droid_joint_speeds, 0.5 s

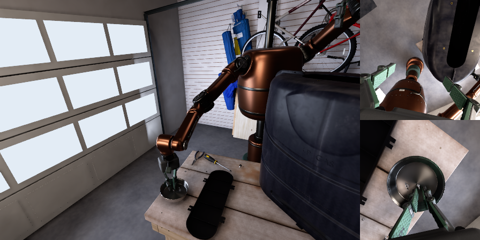R joints 27 58 -14 33 63 -76 -43, 414 -814 985, 1 0 -100, 16 -99 0, 15. L joints 126 34 -66 67 123 -115 72, 510 -15 1671, 0 0 -100, 0 -100 0, 138. Torso joints 678. Camera 1146 -848 1656, -91 14 -38, 19 98 -10

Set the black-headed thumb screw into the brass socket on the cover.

[-0.12, 0.08, 0.08, 0.26, 0.00, -0.11, 0.13, 0.83, 0.00, 0.00, 0.00, 0.00, 0.00, 0.00, 0.00, 0.00, 0.000]
